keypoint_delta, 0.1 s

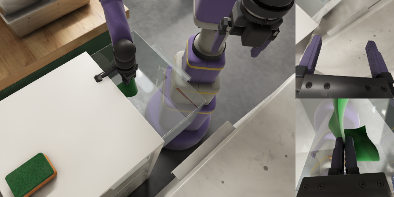R -48 685 402, -2 100 3, -65 -3 76, 2. L 185 329 271, 0 100 0, 100 0 -8, 68. Camera 1464, 4 90 44, 100 -5 0

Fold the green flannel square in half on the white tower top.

R520508477493500505499500499 L500500500500500500500500500
